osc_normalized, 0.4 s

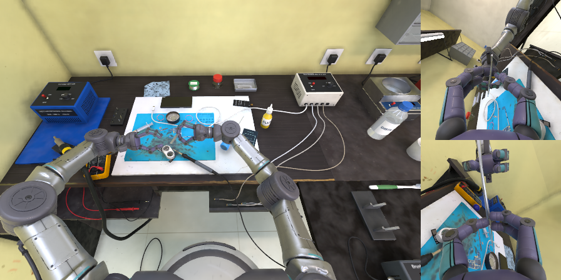R 447 102 156, 3 100 -2, 52 0 86, 0, tips 0 -8 84, 8 3 85, -8 3 85. L 394 144 185, 2 -100 -1, -50 0 -87, 20, tips 0 16 96, 8 -15 97, -8 -16 96. Camera 54 -1 644, 59 -1 -80, -2 -100 0

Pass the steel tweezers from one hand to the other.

[0.000, 0.000, 0.000, 0.000, 0.000, 0.000, 0.99, 0.000, 0.000, 0.000, 0.000, 0.000, 0.000, 0.000, 0.000, 0.000, 0.002, -0.122, 0.007, -0.002, -0.015, -0.001, 0.51, 0.000, 0.000, 0.000, 0.000, 0.000, 0.000, 0.000, 0.000, 0.000]
